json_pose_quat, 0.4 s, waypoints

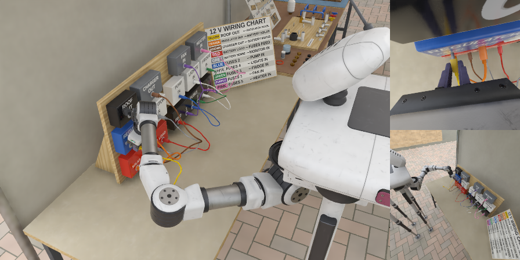R 818 -38 196, 40 -12 -91, 0 -99 14, 16. Base. Camera 116 751 1051, 39 -69 -61, -88 -46 -4
{"arm": {"position": [0.818, -0.038, 0.196], "rotation": [0.066, 0.976, 0.014, 0.206], "gripper": 0.016}, "base": [0.000, 0.000, 0.000]}

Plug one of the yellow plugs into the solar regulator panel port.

{"arm": {"rotation": [0.067, 0.976, 0.014, 0.205], "gripper": 0.000}}
